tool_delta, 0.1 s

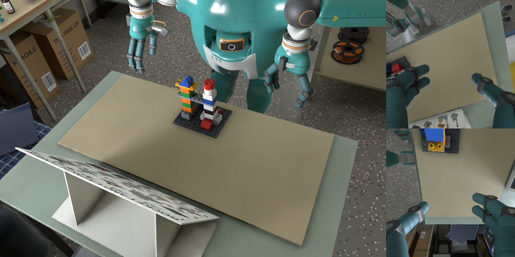R -188 557 782, -13 99 2, -38 -3 -93, 71, tips 0 -45 146, 12 44 147, -12 44 147. L 196 580 617, 0 100 0, 61 0 -79, 70, tips 0 44 146, 12 -43 147, -12 -43 147. Base. Camera 784, -6 75 66, 100 8 0

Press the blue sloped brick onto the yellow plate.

R471506502500505485505t500498500i500503500m500502500 L500500500500500500501t500500500i500500500m500500500 B500500500
